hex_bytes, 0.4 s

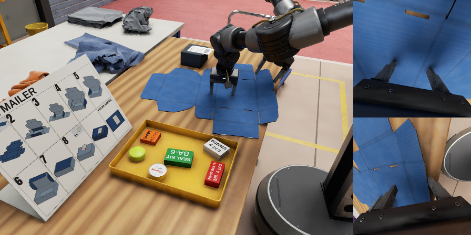R 397 578 1081, -36 93 6, 91 36 -18, 81. L 197 617 1012, 6 95 30, -98 0 20, 79. Base. Camera 635, 0 60 80, 100 0 0

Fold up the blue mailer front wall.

8295F879E67766F88845D80080080080080080045D800800800
